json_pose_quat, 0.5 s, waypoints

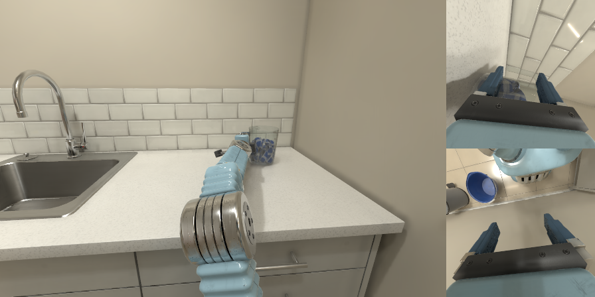R 312 -138 942, 0 0 -100, 0 100 0, 94. L 145 861 988, 32 94 -10, -4 12 99, 70. Camera -21 94 1201, 9 95 -29, 100 -9 0
{"right": {"position": [0.312, -0.138, 0.942], "rotation": [0.001, 0.000, -1.000, 0.001], "gripper": 0.094}, "left": {"position": [0.145, 0.861, 0.988], "rotation": [0.135, 0.092, 0.736, 0.656], "gripper": 0.070}}

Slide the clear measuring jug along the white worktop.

{"right": {"rotation": [0.001, 0.000, -1.000, 0.000]}, "left": {"position": [0.147, 0.875, 0.988], "rotation": [0.242, 0.103, 0.742, 0.617], "gripper": 0.008}}
